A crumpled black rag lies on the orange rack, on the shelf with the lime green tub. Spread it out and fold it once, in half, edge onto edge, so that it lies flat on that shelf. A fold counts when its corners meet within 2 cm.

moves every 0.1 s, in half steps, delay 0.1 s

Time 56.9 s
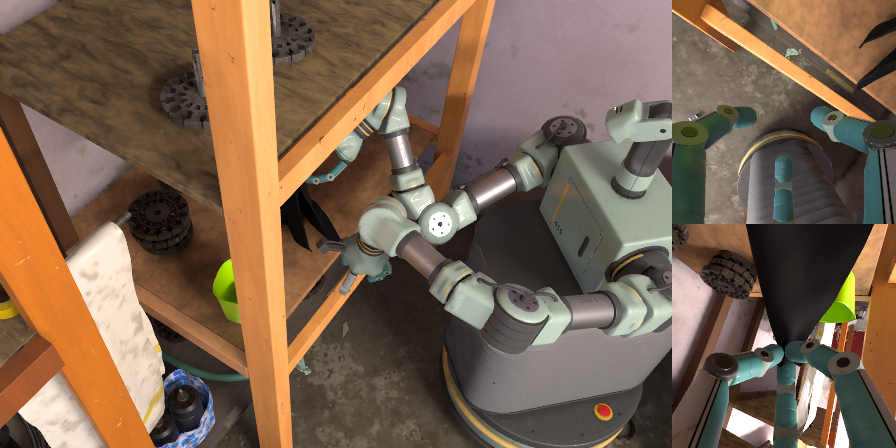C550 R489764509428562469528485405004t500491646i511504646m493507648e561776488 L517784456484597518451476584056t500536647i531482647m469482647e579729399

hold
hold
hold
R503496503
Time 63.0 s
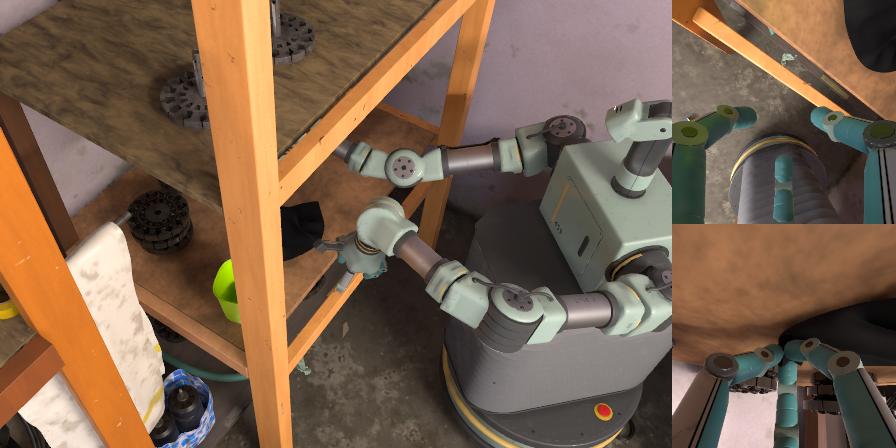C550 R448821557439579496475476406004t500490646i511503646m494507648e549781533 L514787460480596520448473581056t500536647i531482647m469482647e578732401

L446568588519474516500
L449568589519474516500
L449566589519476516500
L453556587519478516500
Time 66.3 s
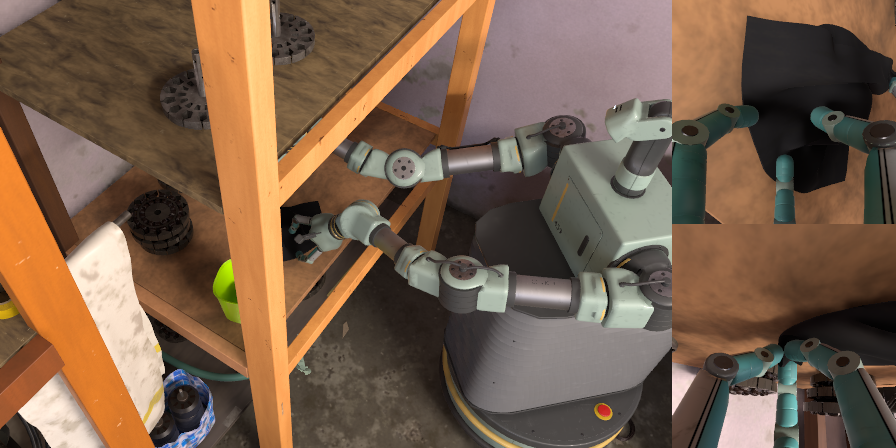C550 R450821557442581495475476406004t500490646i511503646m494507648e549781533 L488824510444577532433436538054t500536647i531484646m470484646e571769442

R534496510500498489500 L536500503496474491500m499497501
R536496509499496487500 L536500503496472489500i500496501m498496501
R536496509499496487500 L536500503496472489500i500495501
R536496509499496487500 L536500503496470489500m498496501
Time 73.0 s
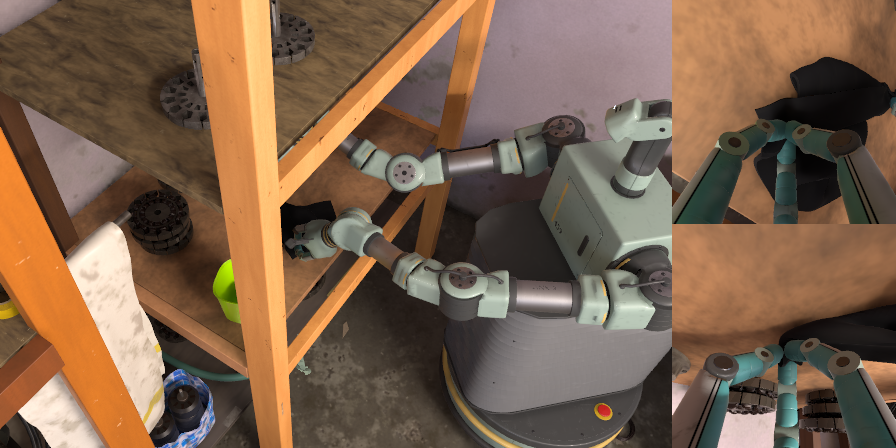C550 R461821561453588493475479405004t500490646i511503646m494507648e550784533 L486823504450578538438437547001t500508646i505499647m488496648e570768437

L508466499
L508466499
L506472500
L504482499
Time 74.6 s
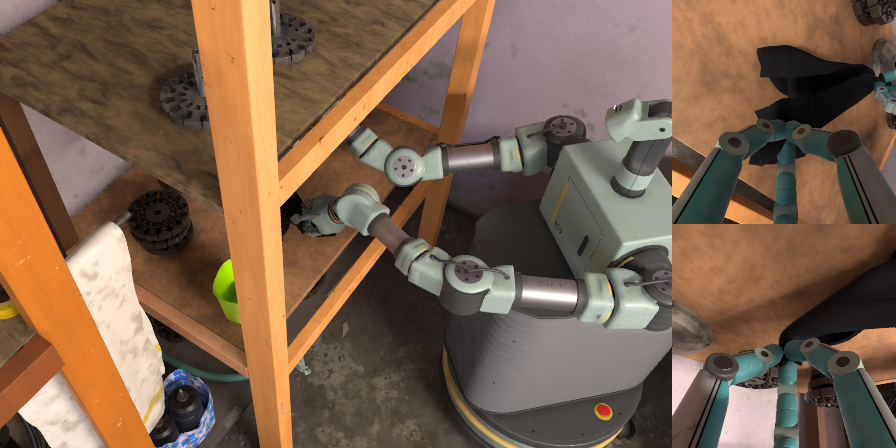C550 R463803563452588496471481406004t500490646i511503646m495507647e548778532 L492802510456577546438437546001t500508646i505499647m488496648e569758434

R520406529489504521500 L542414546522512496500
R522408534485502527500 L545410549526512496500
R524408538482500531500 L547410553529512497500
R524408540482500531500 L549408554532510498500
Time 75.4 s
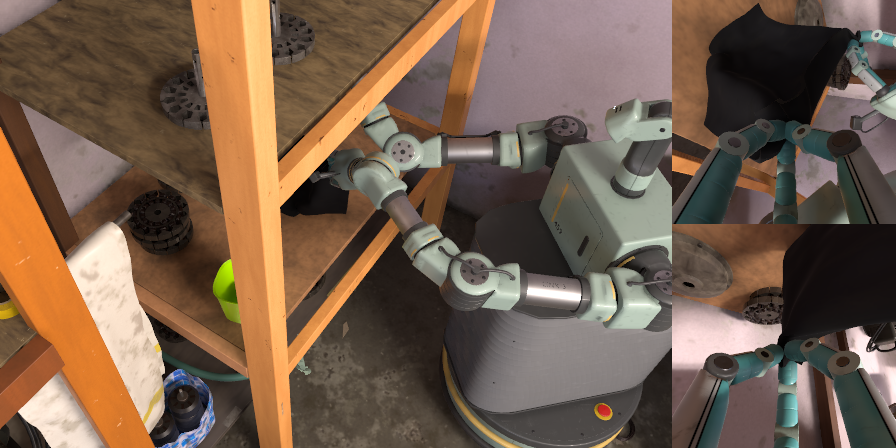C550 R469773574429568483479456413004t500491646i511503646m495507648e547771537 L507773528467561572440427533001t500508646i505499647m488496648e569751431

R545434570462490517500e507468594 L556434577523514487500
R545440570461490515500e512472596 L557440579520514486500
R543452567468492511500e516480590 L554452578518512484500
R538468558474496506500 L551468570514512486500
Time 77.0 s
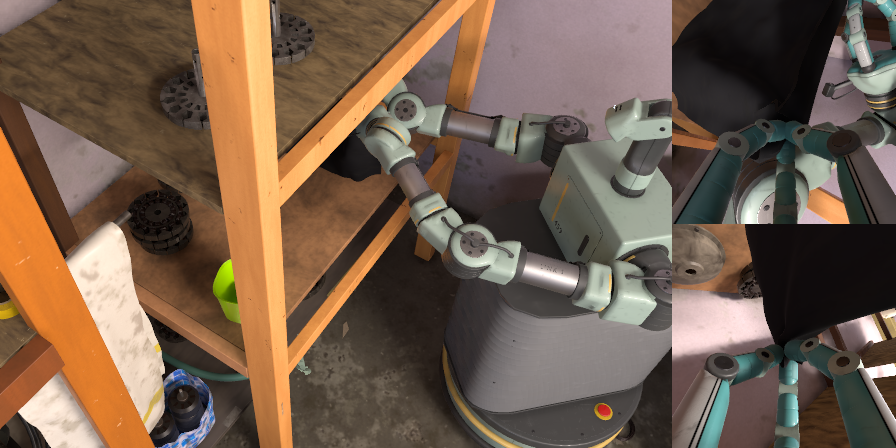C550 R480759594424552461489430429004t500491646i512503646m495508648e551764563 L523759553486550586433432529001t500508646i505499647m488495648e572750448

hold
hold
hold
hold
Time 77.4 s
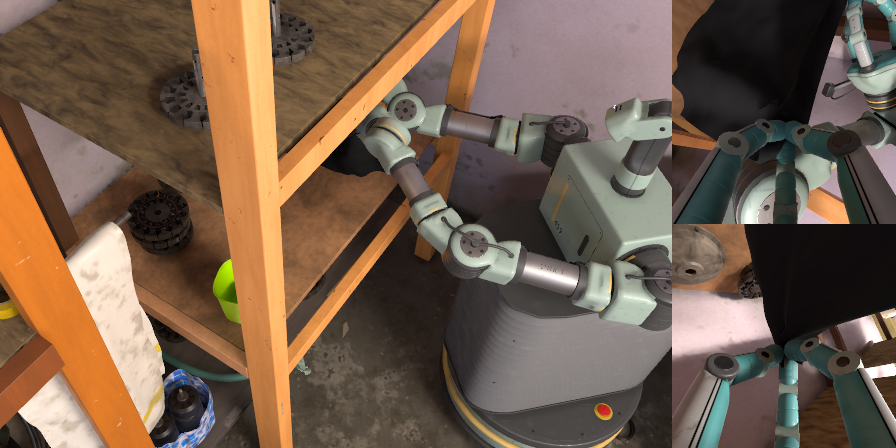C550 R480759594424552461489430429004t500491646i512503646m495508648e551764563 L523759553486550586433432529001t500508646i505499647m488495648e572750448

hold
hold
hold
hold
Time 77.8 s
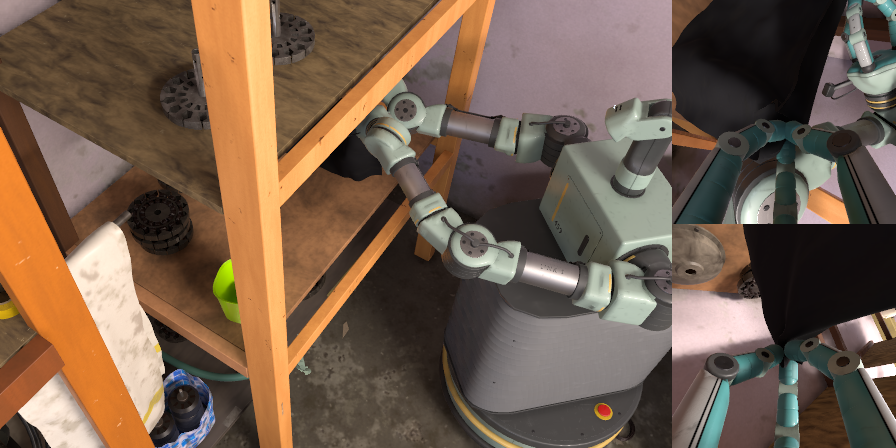C550 R480759594424552461489430429004t500491646i512503646m495508648e551764563 L523759553486550586433432529001t500508646i505499647m488495648e572750448

hold
hold
hold
hold
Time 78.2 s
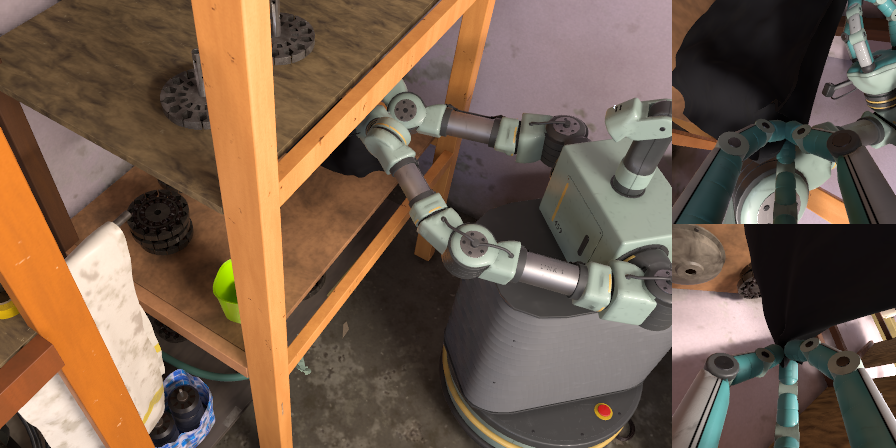C550 R480759594424552461489430429004t500491646i511503646m495508648e551764563 L523759553486550586433432529001t500508646i505499647m488495648e572750448

hold
hold
hold
hold
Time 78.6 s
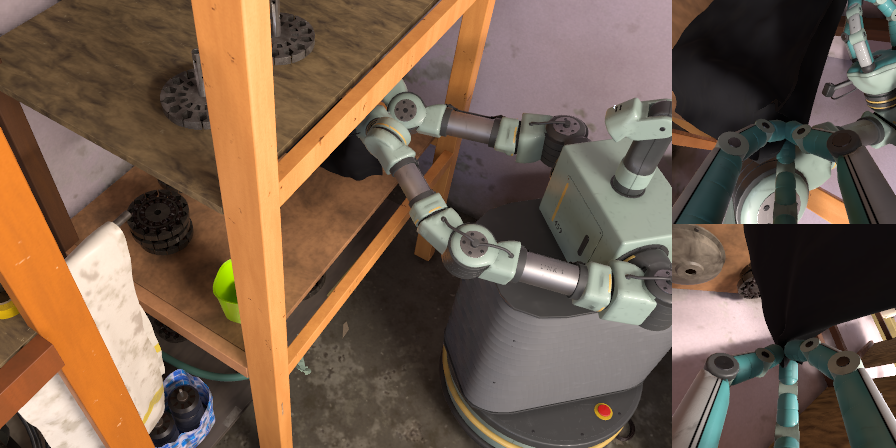C550 R480759594424552461489430429004t500491646i512503646m495508648e551764563 L523759553486550586433432529001t500508646i505499647m488495648e572750448

hold
hold
hold
hold
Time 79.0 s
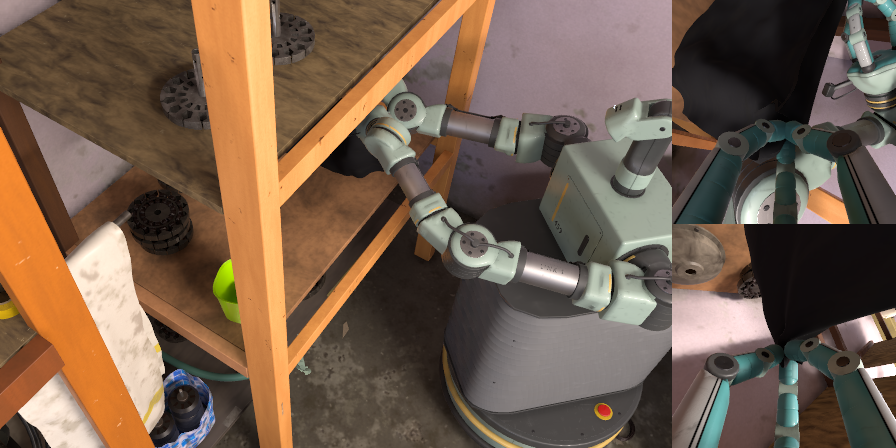C550 R480759594424552461489430429004t500491646i512503646m495508648e551764563 L523759553486550586433432529001t500508646i505499647m488495648e572750448

hold
hold
hold
hold
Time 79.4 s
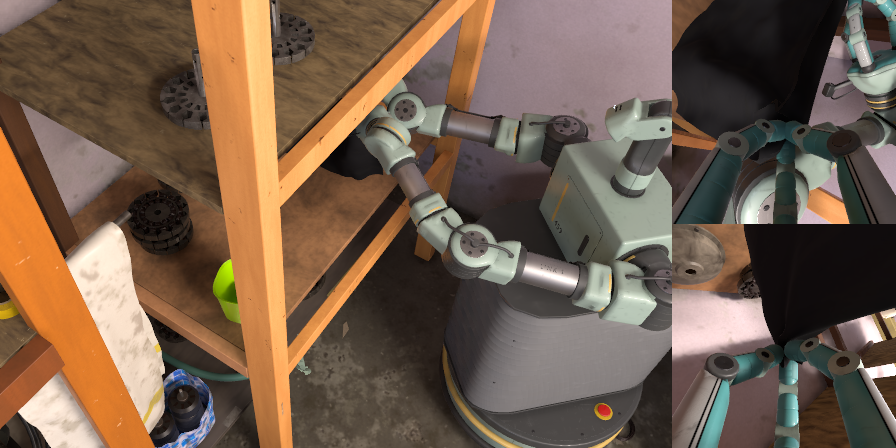C550 R480759594424552461489430429004t500491646i512503646m495508648e551764563 L523759553486550586433432529001t500508646i505499647m488495648e572750448

R501510497503502497500 L501510497497500499500
R498524494505502491500 L500526496493500498500
R493546492509500484500 L498548494490498497500
R489562489512500476500 L494562491488498496500
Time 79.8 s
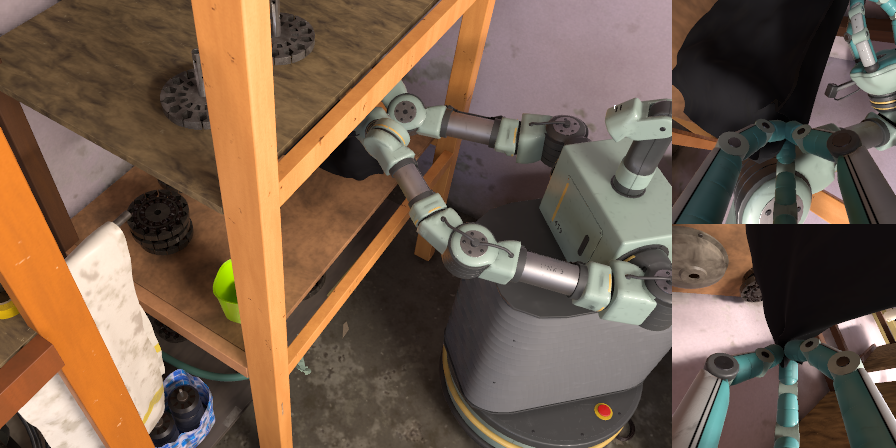C550 R479762594425554462487432428004t500491646i512503646m495508648e550765562 L523762553486552584432433530001t500508646i505499647m488495648e572750448

R483568479513500473500 L490568485485498495500
R476564466516500474500 L486566475483498496500
R464554447515502479500 L478556459486494497500
R456544431514502482500 L470546445486492497500
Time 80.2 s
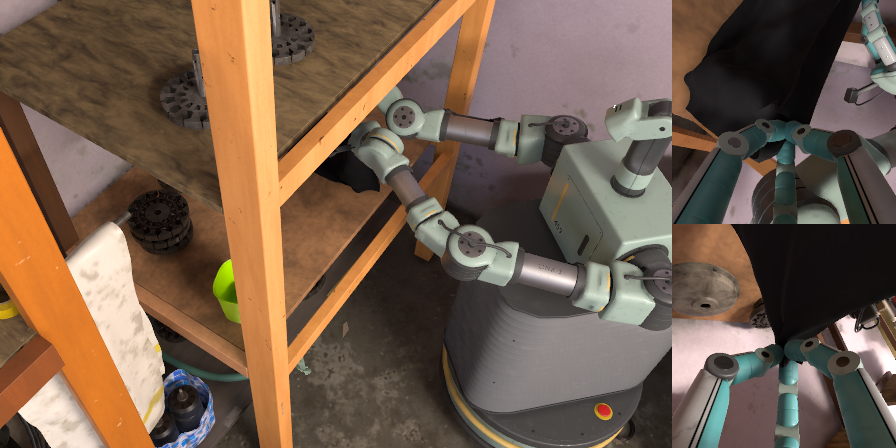C550 R476774590434568466478440423004t500491646i512503646m495508648e550766559 L520774550487559580430437535001t500508646i505499647m488495648e572753449

R449538419515504483500 L462540436486492497500
R447538415516504485500 L461540434487492499500
R447544414516504487500 L460546430488492498500
R447550414516504487500 L461552427488490498500
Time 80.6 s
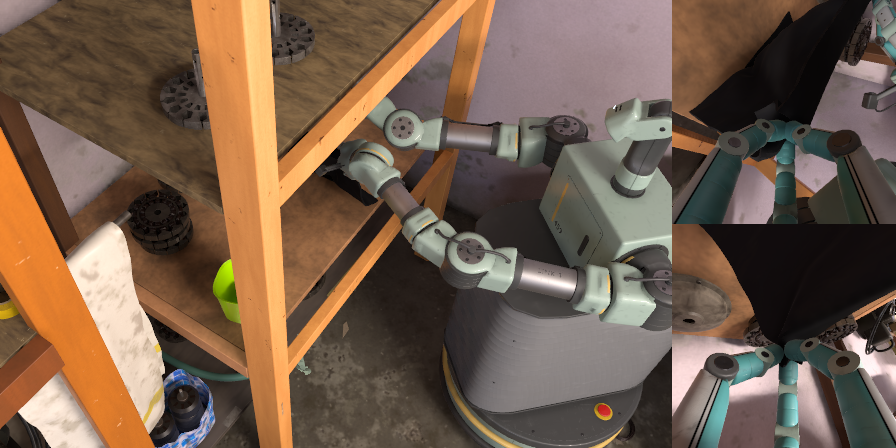C550 R467782578441576474471449419004t500491646i512503646m495508648e547765549 L514782540484565574428441536001t500508646i505499647m488495648e571754445

R448554411516506487500 L460556426489490500500
R448556411516506487500 L460558426489490500500
R450560412514508492500 L460562426488488503500
R454564415513506499500 L460564426488486503500
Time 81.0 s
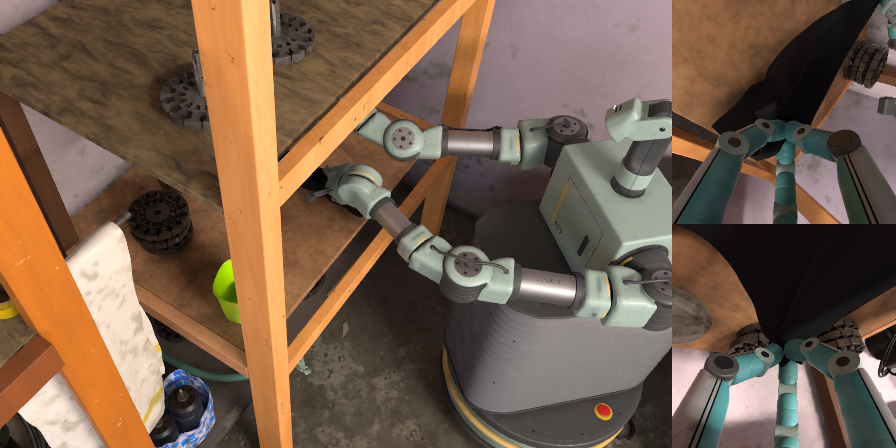C550 R457792563447583483465460416004t500491646i512503646m495508647e546765540 L506792528480570569425444535001t500508646i505499647m488495648e570757440

R457570418510506505500 L461570427485484506500
R458572420510506509500 L461572427485484506500
R461572423509506512500 L464572430483484507500e499536487
R463572427509506512500 L464570430482482509500
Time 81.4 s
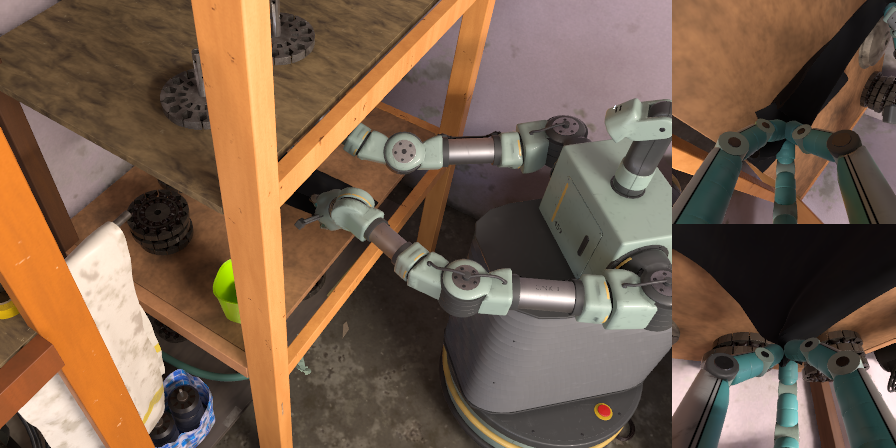C550 R449805550445583490462464415004t500491646i511503646m495508647e546768532 L498804515472574561424444533001t500508646i505499647m488495648e569762435

R467568431510504513500 L469566437477480513500
R471562438510504513500 L472562446474478517500
R479556452510504513500 L479556459472478517500
R487550467509504512500 L486552469472480517500
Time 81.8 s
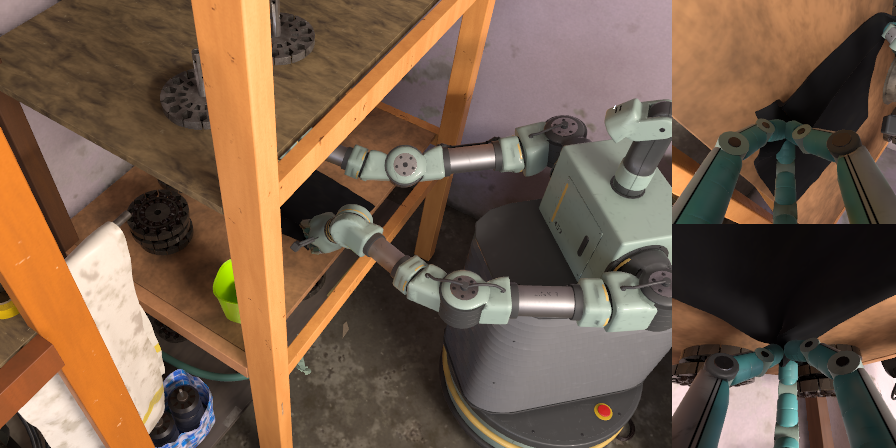C550 R442816539439579496462466414004t500491646i511503646m495508648e547773527 L492816505460579547424443532001t500508646i506499647m488495648e570766431

R494542479 L495540481478484515500
R500530489504502505500 L498530490484490513500
R503516497
L504506499
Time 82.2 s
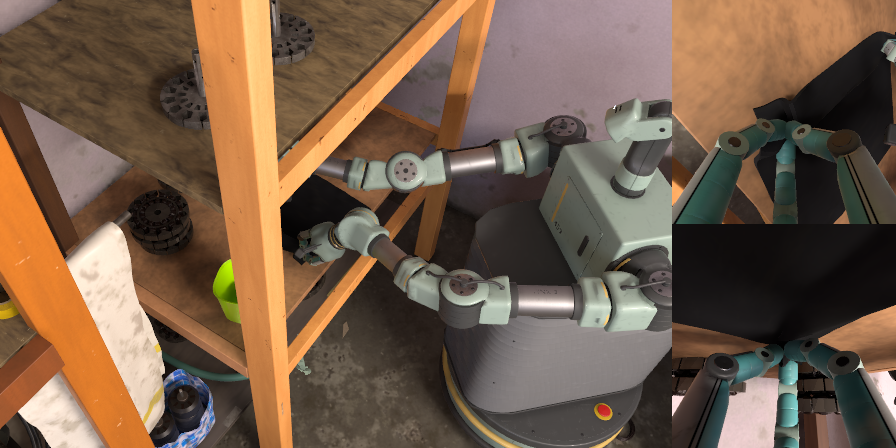C550 R440824536436577499462468413004t500491646i511503646m495508648e548777525 L490824501450580533426441533001t500508646i506499647m489496648e570767432

hold
R506496500
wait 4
R509496501
hold
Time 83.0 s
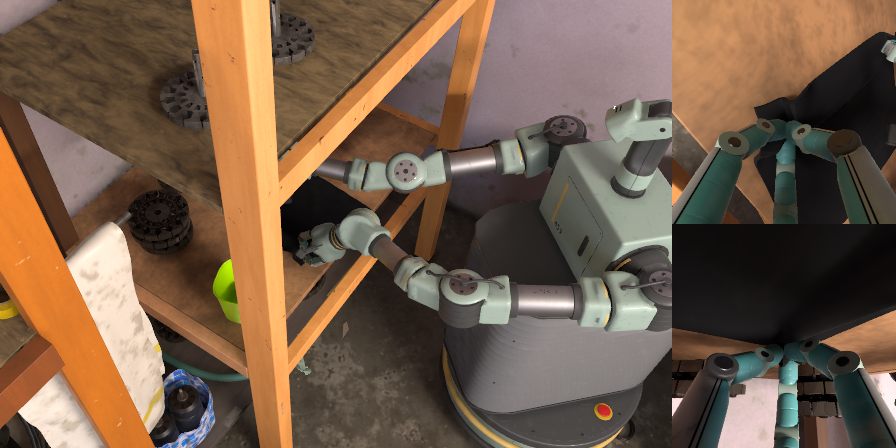C550 R440824535436577499462468413004t500491646i511503646m495508648e548777526 L490824501450580532427441533001t500508646i506499647m489496648e570768433

hold
hold
hold
R506498500501500502500 L504498499499492503500
R506502500 L504502499495482504500
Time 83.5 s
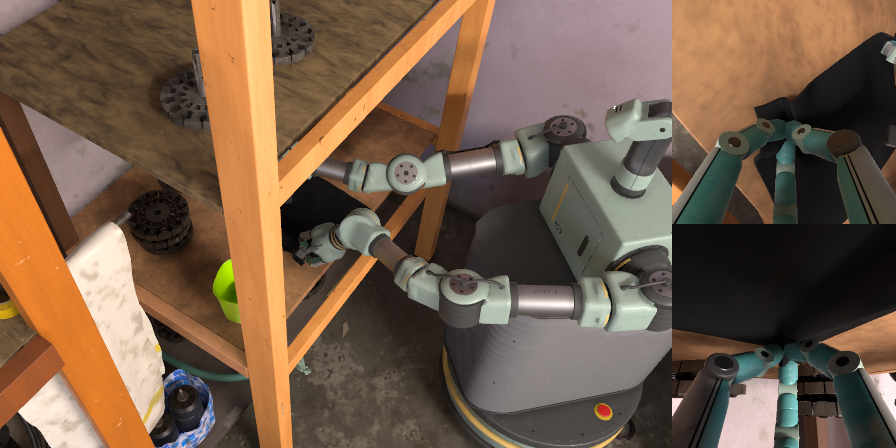C550 R441824536436577499462468413004t500491646i511503646m495508648e549778525 L490824501450580532427441533001t500508646i506499647m489496648e570768433

R506506500 L506506498493470505500
R506508498501500502500 L506508500491464506500
R506510498 L506508500491464506500
R506510498501500502500i472488479m527480476 L506506498493470505500t500480487i472513477m530515477
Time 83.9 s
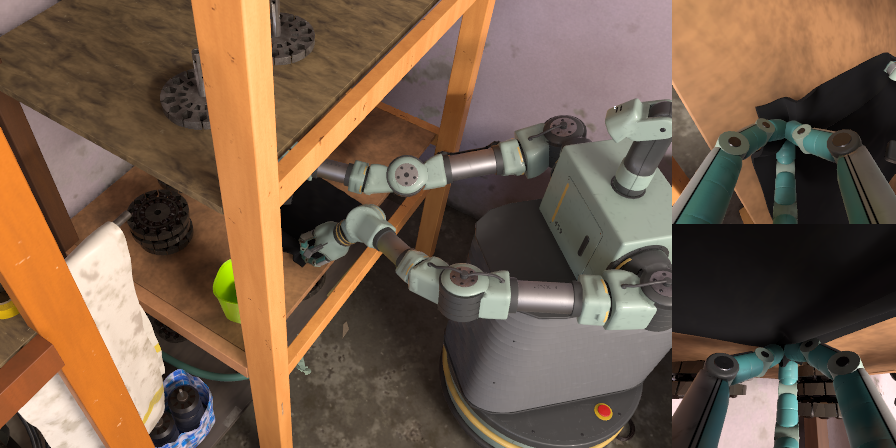C550 R441825536435576500463467413004t500491646i511503646m495508648e549779524 L490826501443580521424440523001t500508646i506499647m489496647e570767435

Rt500511492i482493487m516486485 L502504495495482504500t500490492i483507486m520510486
Rt500490498i502505497m493499496 L502504493t500510499i505494497m499497496
R503506497t500476500i517514500m477509499 L499502492t500520500i522484500m484488499
Rt500474502i521515502m474510500 L500498494t500520502i522483501m481486501
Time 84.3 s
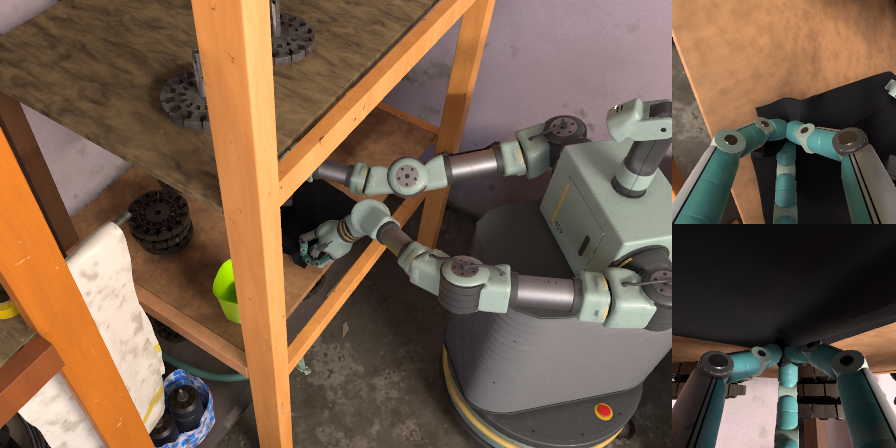C550 R441826536434575500463467413009t500487644i511504644m492508645e549780524 L491827500440579513423438516006t500512644i508499645m488495645e570766439

R501496497t500476502i523515503m477511501 L500496494t500522501i524483501m479485502
Rt500481502i519511502m490505501 L500500496t500511501i520485501m483487502
R502504499t500485501i515507501m498501500 L498502494t500505500i516487500m486488501
Rt500492501i507502501 Lt500499500i512489501m489489501
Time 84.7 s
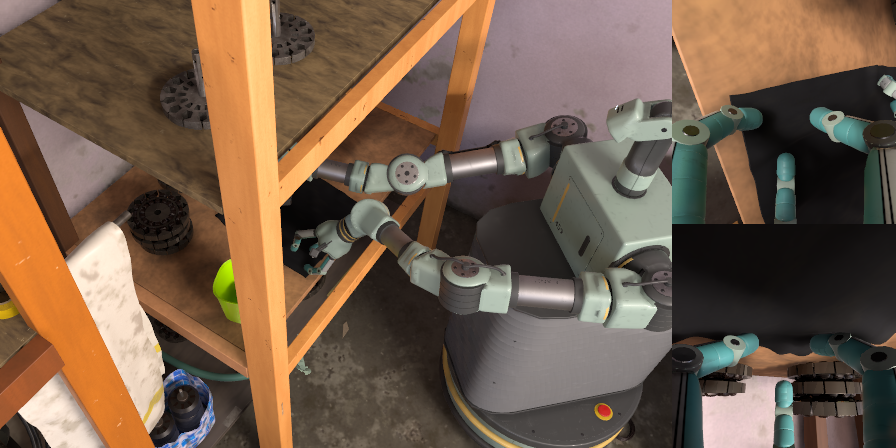C550 R440825535434575500463467413055t500465645i529519645m468518646e549778525 L490825499439578512423438516052t500535646i530485644m471486645e570765439

R501506497t500502501i497496500m506497499 L500504494i509490502
R501504497t500509499i488492497m513493496 L500506496i506491503m494491502
Rt500515497i481488494m519489493 L500506494i505492503
R500500496i486490495m514492494 L500506494i504493503m497492502
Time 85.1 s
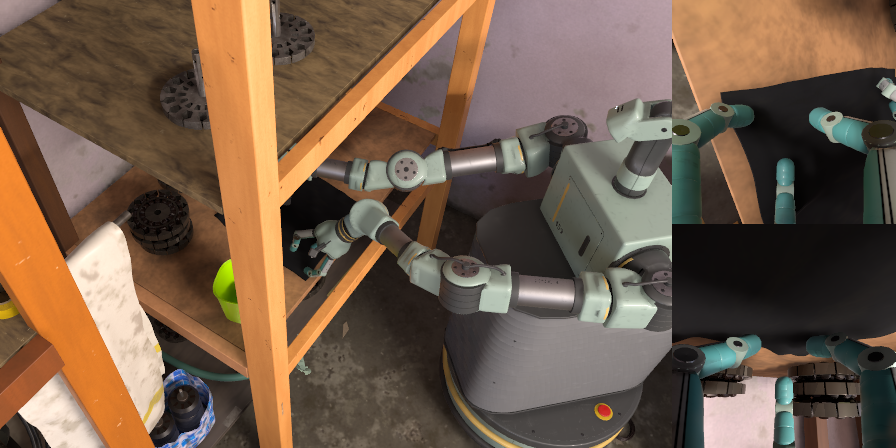C550 R440825536434575500463468413040t500471644i523515644m476514644e548777527 L489825499439579512423438516058t500534646i534481645m466482645e570765439

Rt500505500i494496499m505497499 L500506494i503494503m498493502
R501492497t500500502i501500503m498501503 L499506492i503495503m500494502
R502492499t500489504i515508506m486508506 L497506493i503495503m501494502
Rt500486503i517509505m485509505 L497506493i502496503m503495502
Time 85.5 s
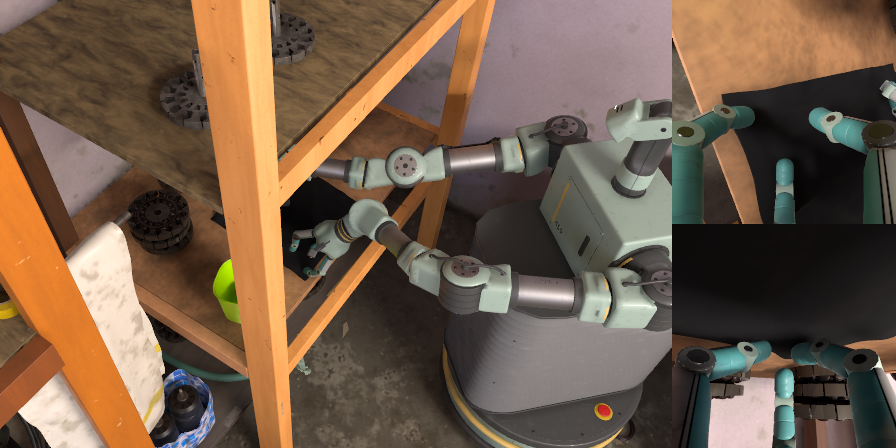C550 R439826535434575500463467413022t500478644i515509643m484509643e548776528 L489824498440579512423438516059t500534646i532480646m465481647e570764438

R502494499t500488502 L496506491m504496501
R501496497t500491502 Li502497502m505497501
Rt500493501i506504501 L497506493i502497501
R504496499t500494501i506504501e497474531 Li502497501m504497501
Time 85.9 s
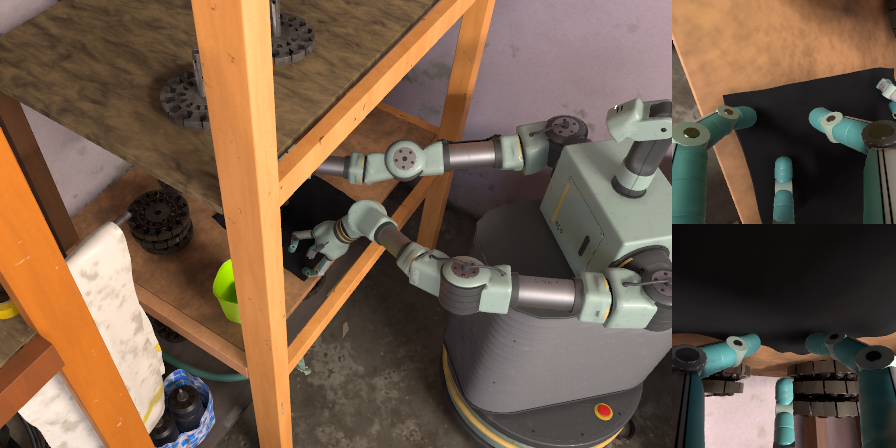C550 R438825535434575500463467413050t500467646i527515646m471517647e547773531 L488824497440579512423438516056t500534646i531481648m468481648e570764438

R506492498t500494501i506504501e501490513 L500500494i502498500m504498500
R506484500i506504502e500502494 L500492496
R506472500i505503501e502512473 L500478496
R507458497t500497501 L501462497i501499500m502499499
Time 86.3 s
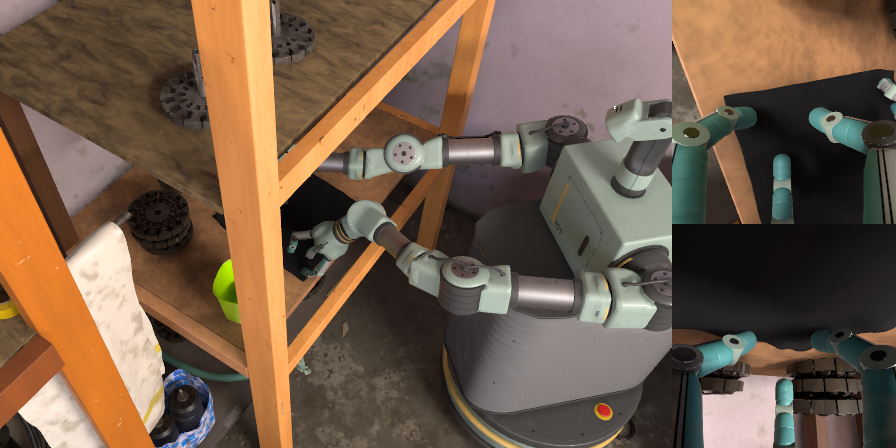C550 R438824535434576500463467413057t500463647i532518647m470517647e547770534 L488824497440579512423439516054t500534646i531481648m471480648e570764438

R508446499t500501501i499500500 L504448499i500501500m501501499
R508442499t500503500i497498500 L504444499i498503499m499503499
R509456501t500504499i496498499 L504458499m498503500
Li498502499m498502500
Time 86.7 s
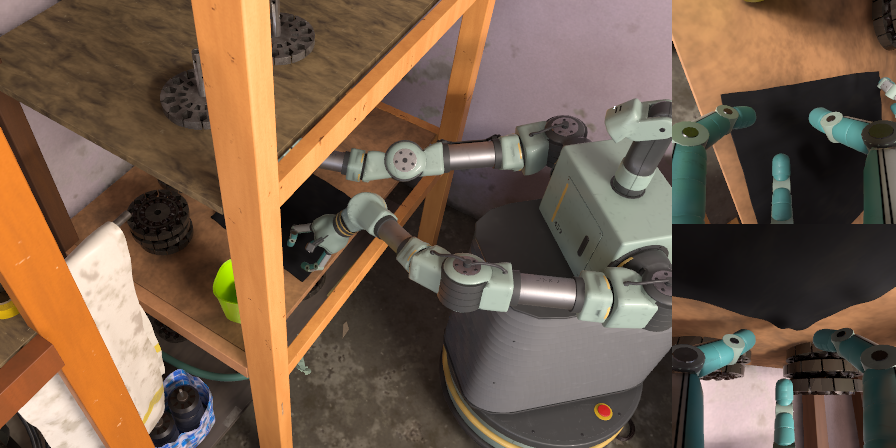C550 R437816535434575500463467413057t500463647i532519647m470517647e547771529 L488816497440579512423438516053t500534646i531482647m472481647e569760437

hold
hold
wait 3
R513494510500504500500t500496500i504502500m496502500 L508496510499506498500t500505500i504498500m496498500
R520494522499510496500t500494500i505503500m494503500 L515496522499514496500t500507500i506497500m494497500
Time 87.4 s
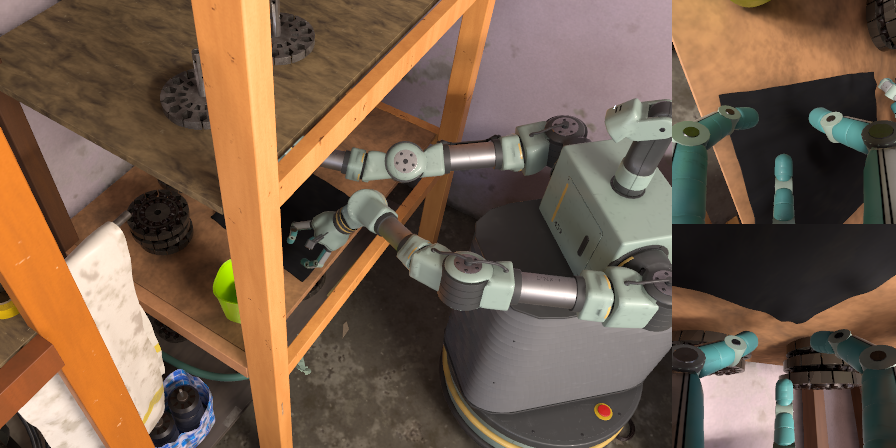C550 R438814535434575500463467413054t500465646i530518646m470517647e547770527 L488815497440579512423439516052t500534646i530483647m471483647e569758436

R529492540500518494500 L526496539498524494500
R536490553499526492500 L532496550497532493500
R541490559498530490500 L538498558497538493500
R542490563498532490500 L539498560497542493500
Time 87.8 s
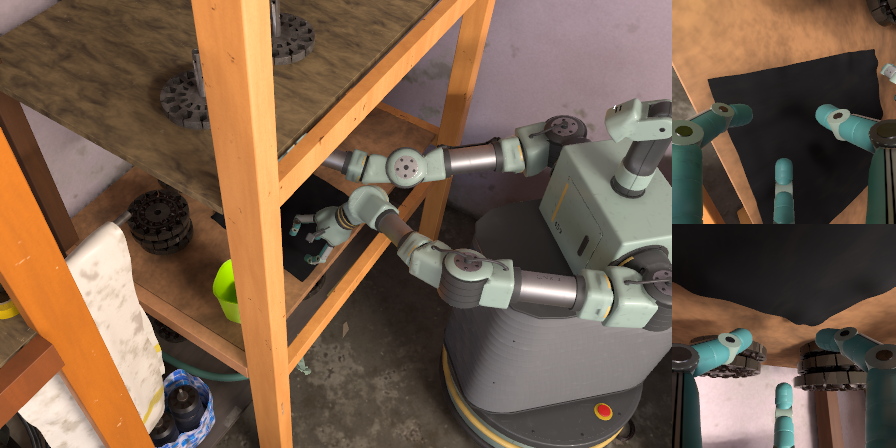C550 R441814540437577505455468417065t500459646i535520646m465520647e548773525 L491814503444581518424441526065t500541646i535480647m465480647e570758438

R542490563499532492500 L539498562498542494500
R539492562499530492500 L539496560498542494500
R534492553500526494500 L535498551499536496500
R527492541500520496500 L528498538501528497500
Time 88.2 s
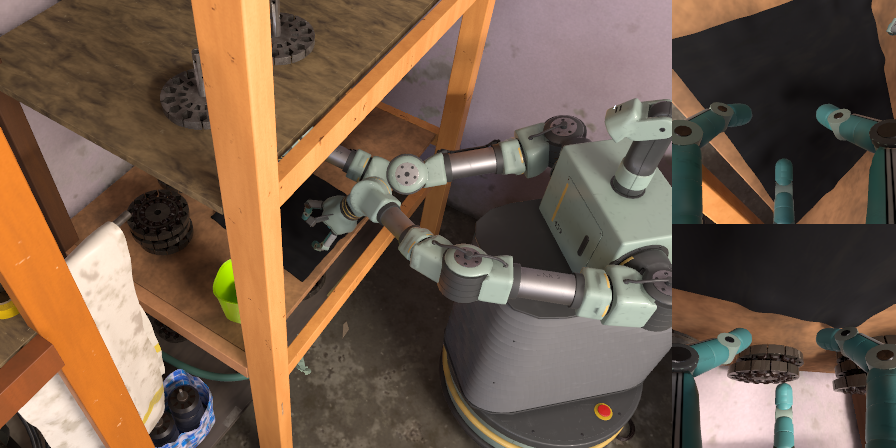C550 R447813552443581515439470427066t500459646i535520646m464520647e548777524 L498815513453583529430445545066t500541646i535480647m465480647e570759442

R518494525501514497500 L518498523502516499500
hold
L504496500500502500500
hold
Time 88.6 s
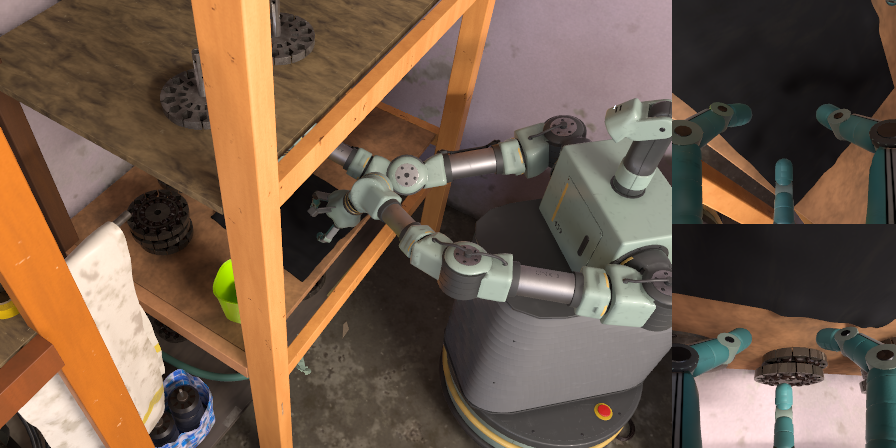C550 R450813557446582520431471433066t500459646i535520646m464520647e549777524 L501815519458584535435445553066t500541646i535480647m465480647e570760443

hold
L502496499
hold
hold
hold
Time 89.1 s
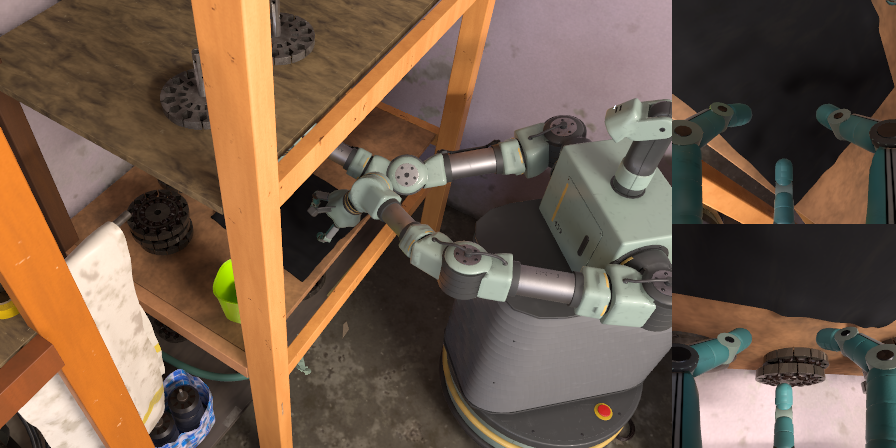C550 R451813557446582520431471433066t500459646i535520646m464520647e549777524 L501815519458584535435446554066t500541646i535480647m465480647e570759444

hold
hold
R502494499
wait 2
R504496499
hold
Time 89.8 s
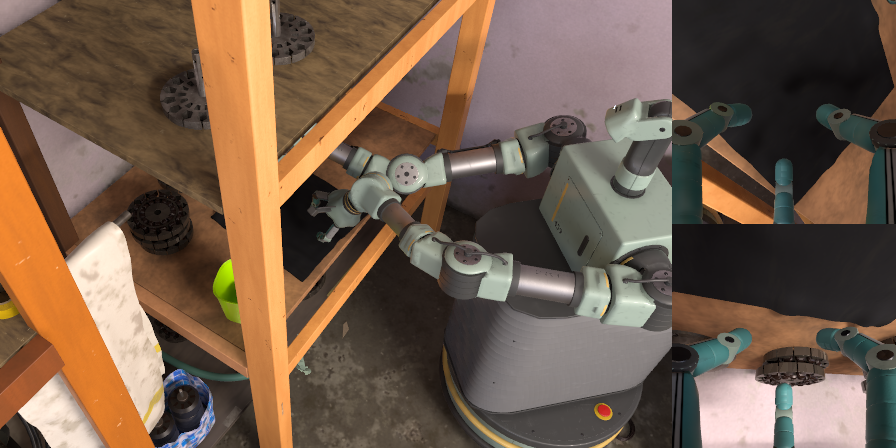C550 R450813557446582520431471433066t500459646i535520646m464520647e548777524 L501815519458584535435446554066t500541646i535480647m465480647e570759444

hold
R504506499 L504506499
R504518499 L503516497
R503536497 L503530497
R504546499 L501540497
R504548499 L503542497
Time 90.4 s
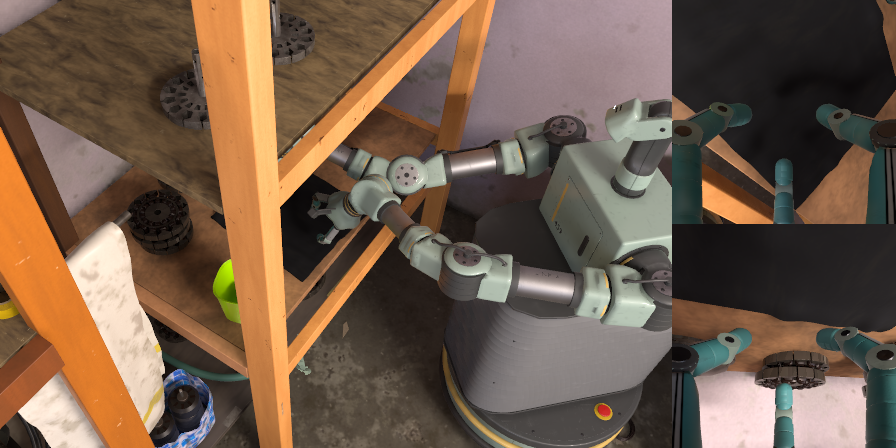C550 R450816557446582520431471433066t500459646i535520646m464520647e549778525 L501817519458584535435446554066t500541646i535480647m465480647e570761444

R504544500 L504536499
R504530499 L504524499
R504520499t500504500i497498500m504498500 L504514499t500496500i496502500m504502500
R506508498t500505500i496498500m505497500 L504508499m505502500
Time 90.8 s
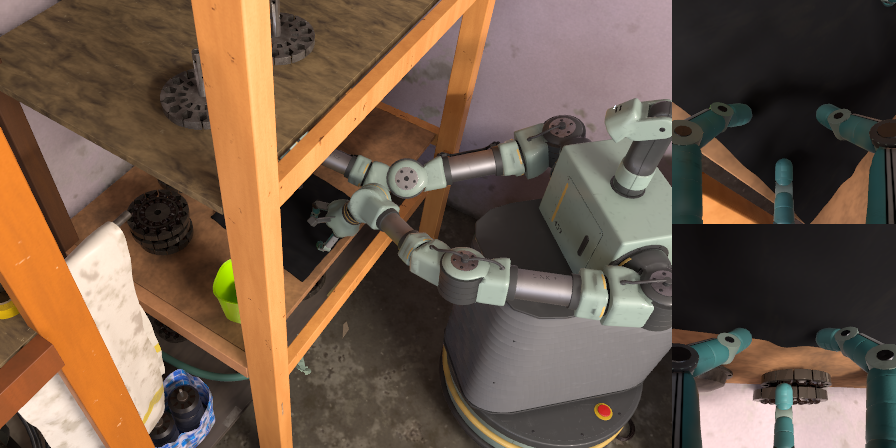C550 R450824557446582521431471433066t500459646i535520646m464520647e550782525 L501824519458584535435446553065t500541646i535480646m465480647e571765444

Ri496497500 Lt500495500i496502500m505502500
R506504498t500505500i496497500m505497499 L503506497t500495500i495501500m505501500
R506504498t500504500i497497500m505497499 Lt500495500i495501500m505501500
R507504497t500504500i497497500m505497500 L505506496t500496500m505501500
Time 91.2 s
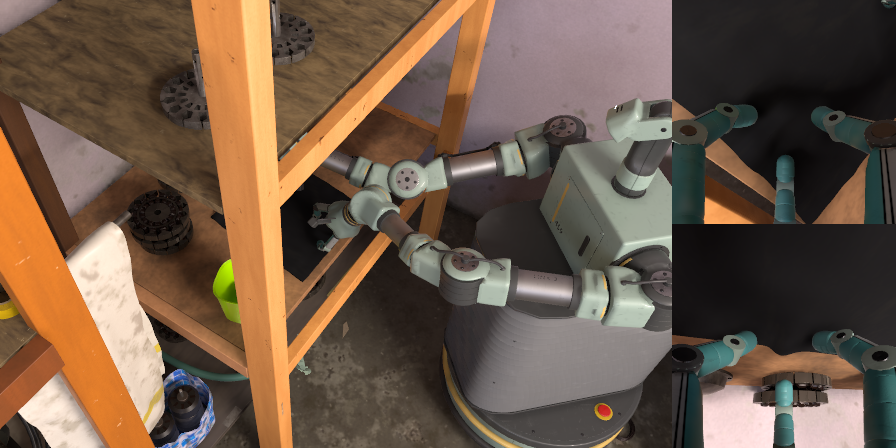C550 R450825557446582521431471433055t500465646i531519646m469518647e550782525 L501825518458584535435445553055t500535646i532484646m469484646e571766444

R507504497t500504500i497497500 Lt500496500i496501500m505501500
R507504495t500504500i497497500m504498500 L505504496t500496500i496500500m504501500
R507504495t500504500i497497500m504498500 L505504496t500496500i496500500m504500500
R507504495t500503501i497497501m504498500 L507504495t500496501i496500501m504500501
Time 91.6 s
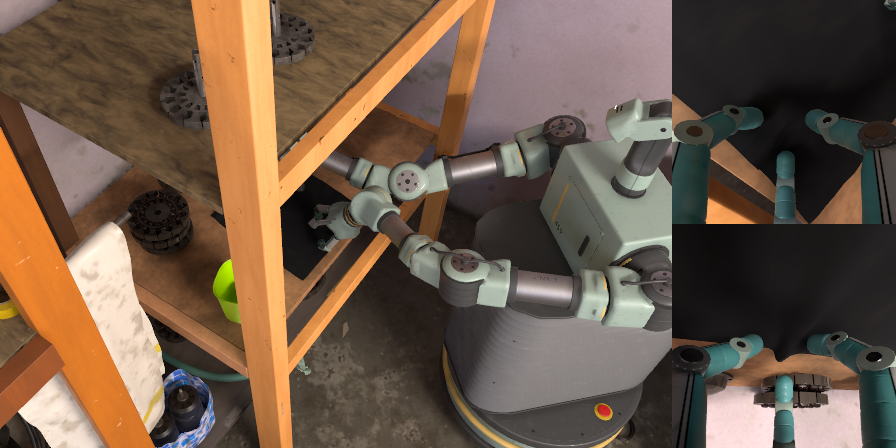C550 R451825557446582521431471433044t500471646i526517646m474515647e550783524 L502825518458584535436445554044t500530646i527487646m474487646e571766444

R507504497t500503501m504498500 Lt500496500i496500501m504500501
R507504495t500503501i497497501m504498500 L507504495t500495500i496500501m504500501
R507504495t500504500i496496500m504498500 Lt500494500i495500501m505500501
R507506495t500504500i496496500m504498500 L505506496t500495500i495500500m505501500
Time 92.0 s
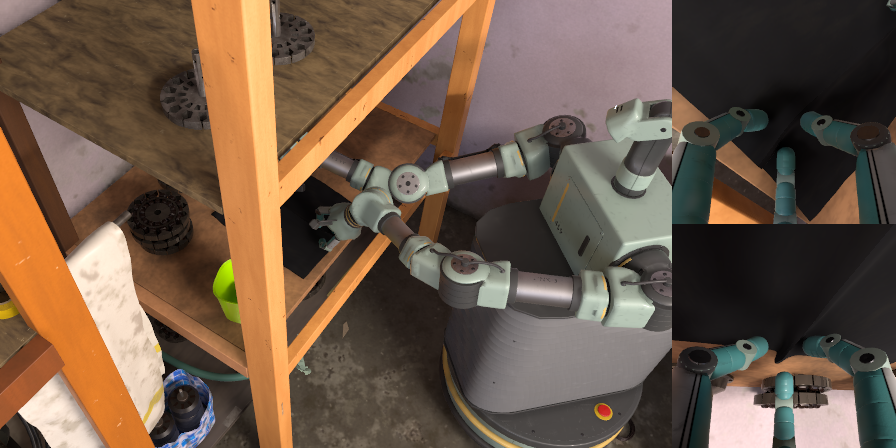C550 R452825557446582521431471433035t500476646i523515647m479512646e550784524 L502825518458584535436445553034t500525647i523489646m478490646e571766443

Rt500504500i496496500m504497500 Lt500495500i495500500m505501500
R507504497t500504501i496496500m504497500 L506506498t500495500i495500500m505501500
R507504497t500503501i496496500m504497500 L506504498t500495500i496500501m505500501
R507504497t500504501i496496500m504498500 L507504497t500495500i496500501m505500501
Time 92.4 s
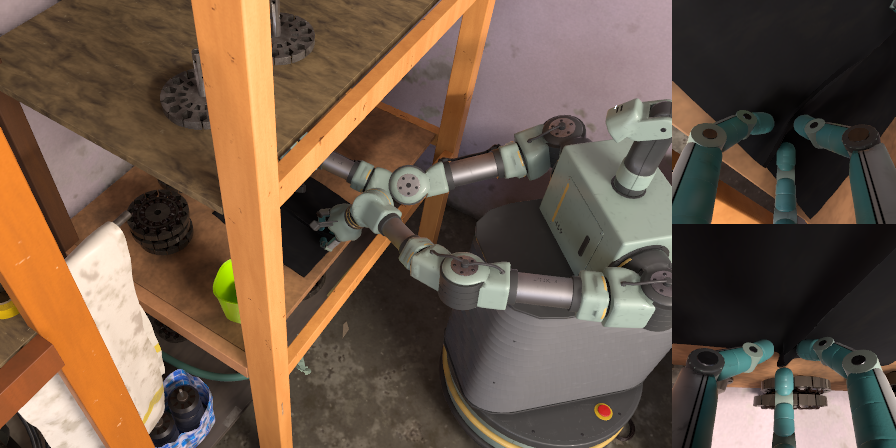C550 R452826557446582521431471433023t500481646i517512647m483510647e551785523 L502826517458584535436445553021t500518647i518492646m484493646e570766442

R507504497t500504500i496496500m505498500 L507504495t500495500i496500501m505500501
R507504495t500505500i496496500m505498500 L505506496t500495500i495500500m505501500
R507504495t500505500i496496500m505497500 L505506496t500494500i495500500m506501500
R505504496i496496500m505497500 Lt500494499i495500500m506501500
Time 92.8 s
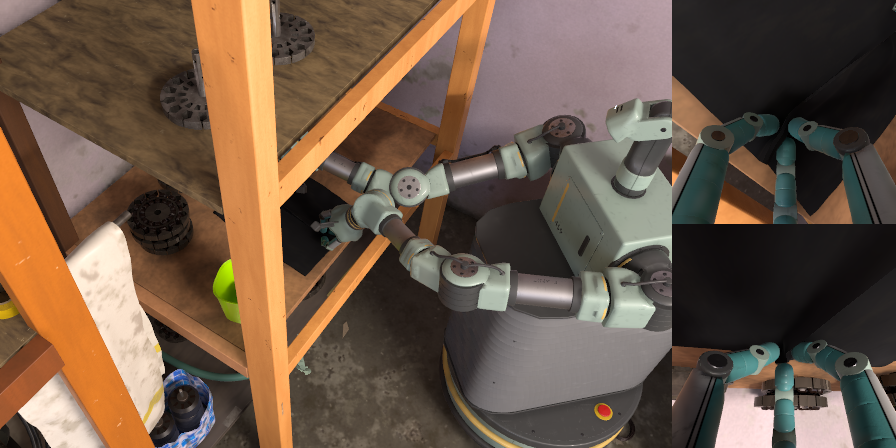C550 R453826556446582521431471433011t500488646i512509647m489507647e551786522 L503826517458584535436445553010t500512647i514495646m489496647e570767441

R506504498t500504500i496495499m505497499 L507506495t500493499i495500500m506501500
R506506498t500505500i495495499m506497499 Lt500497499i494500500m503499500
R507506497t500505500i495495499m506496499 Li493500500m502498499
Rt500501499i499497499 Li494499500
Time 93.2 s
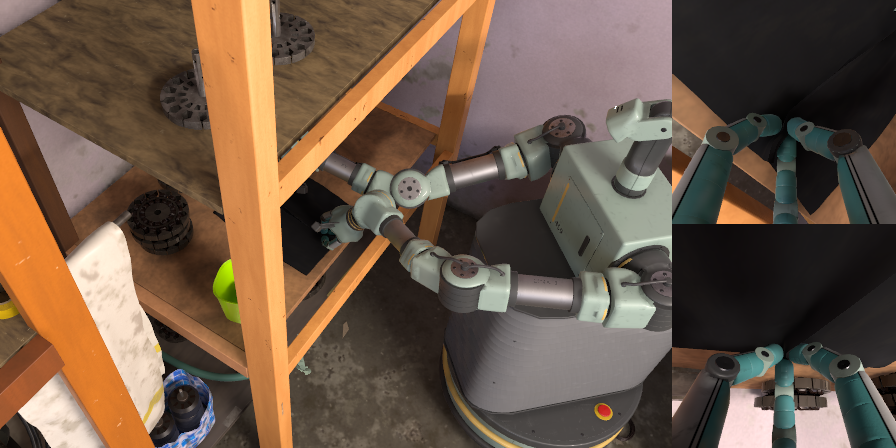C550 R453826556446581521431471433005t500491647i509508648m491505648e551786522 L503826517457583535436445553008t500512649i513497647m490498648e570767440

R505504496t500506497i493493496m507495496 L506506498t500486494i487503493m515505493
R503492497t500515492i482487488m518489488 L506494498t500478488i477509484m525511484
R504480499t500523487i474482480m526485479 L504482499t500473483i470513477m531515476
R504478499t500525485i471480476m529483475 L504480499i471513478
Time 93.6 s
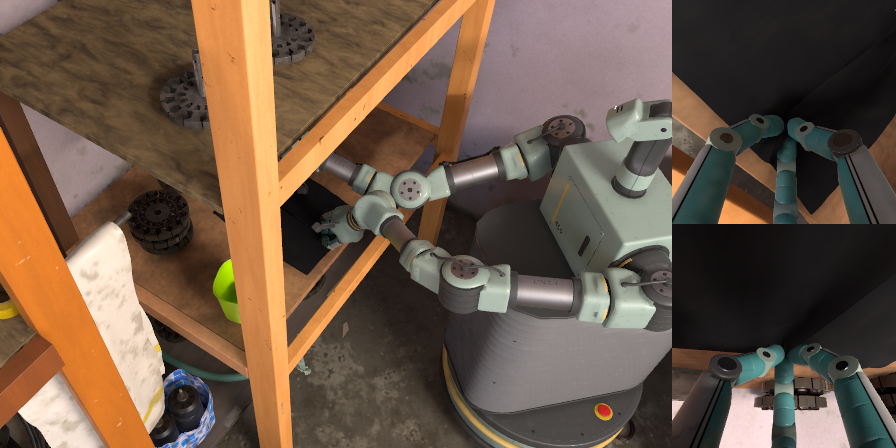C550 R453826556446582521431471433002t500492647i508508648m493504648e552787521 L503826517457584535436445554005t500511648i511497647m491497647e570766440

Rm527485477
Ri478481479m525486479
hold
hold
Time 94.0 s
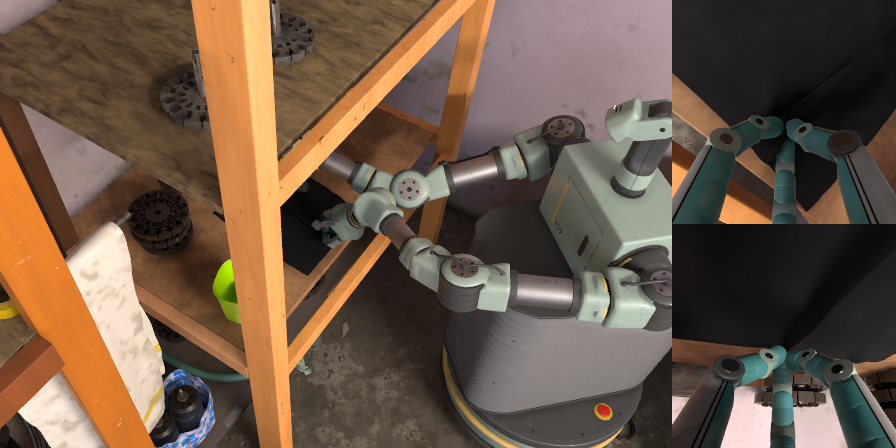C550 R454824556446582520431471433000t500494647i502507645m496500646e551786520 L504824517458584535435446554004t500510648i510497647m492497647e570765440

Ri478481479m527487478
Rt500524484
hold
R504490499 L504492499
R504482499 L502482499
R504468499 L502468499
R506452498 L500452500
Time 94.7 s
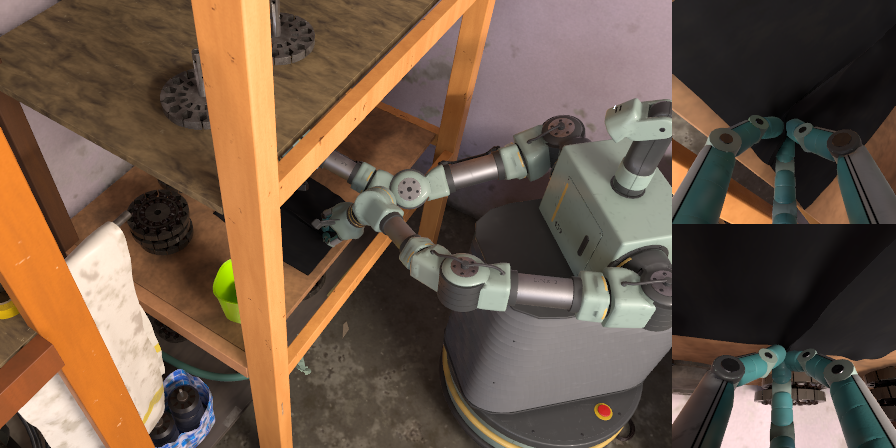C550 R454823556446582520431471433000t500493647i502507645m495500646e551785520 L503823517458584535435446553004t500510648i510497647m492497647e570764440

R506446498 L502446499
R507450497 L500450500
R506462498 L502464499
Rt500523484i479481479 L502478499
